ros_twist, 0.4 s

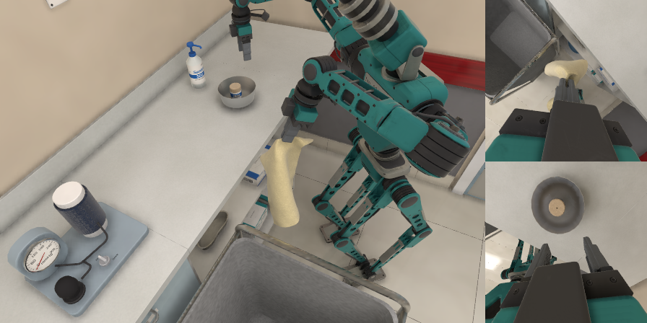R 408 -431 1109, 0 0 -100, 0 -100 0, 66. L 430 104 1146, 34 -6 -94, -15 -99 1, 4. Camera 660 711 1772, -11 -66 -74, -96 26 -9

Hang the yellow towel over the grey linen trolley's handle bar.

right_twist: {linear: {x: 0.000, y: 0.000, z: 0.000}, angular: {x: 0.00, y: 0.00, z: 0.00}}
right_gripper: {position: 0.066}
left_twist: {linear: {x: -0.091, y: 0.156, z: -0.157}, angular: {x: 0.02, y: 0.09, z: 0.21}}
left_gripper: {position: 0.000}
